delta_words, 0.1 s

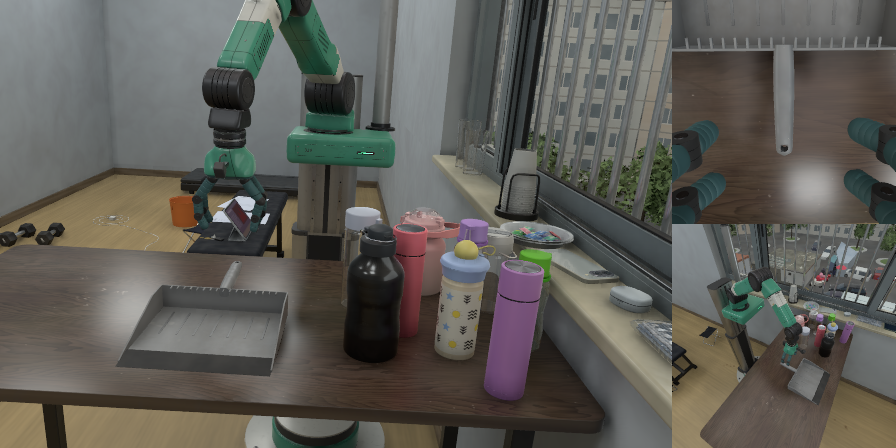R -190 301 1010, 0 100 7, -100 0 2, 79, tips 19 -48 147, 18 47 147, -18 47 147, -18 -47 147. Camera 1267, 1 28 96, 100 -5 0

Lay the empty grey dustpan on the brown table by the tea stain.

done
